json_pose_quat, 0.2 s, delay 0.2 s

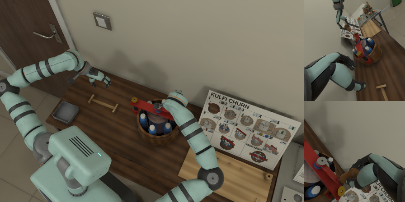R 573 -52 305, 0 0 -100, 93 37 0, 18, tips 13 22 104, 19 54 105, 3 52 105. L 449 296 293, 0 0 -100, -58 81 0, 46, tips 13 -10 105, 17 -68 105, 3 -69 105. Base. Camera 64 -359 1352, 38 33 -86, 61 -79 -4
{"right": {"position": [0.573, -0.052, 0.305], "rotation": [0.000, -0.560, -0.828, -0.001], "gripper": 0.018, "thumb": [0.013, 0.022, 0.104], "index": [0.019, 0.054, 0.105], "middle": [0.003, 0.052, 0.105]}, "left": {"position": [0.449, 0.296, 0.293], "rotation": [0.001, -0.304, 0.953, 0.002], "gripper": 0.046, "thumb": [0.013, -0.010, 0.105], "index": [0.017, -0.068, 0.105], "middle": [0.003, -0.069, 0.105]}, "base": [0.000, 0.000, 0.000]}

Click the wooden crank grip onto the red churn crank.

{"right": {"position": [0.574, -0.051, 0.303], "rotation": [-0.002, -0.560, -0.828, -0.004], "gripper": 0.003, "thumb": [0.016, 0.041, 0.098], "index": [0.017, 0.040, 0.101], "middle": [0.003, 0.047, 0.102]}, "left": {"thumb": [0.014, -0.011, 0.105]}}
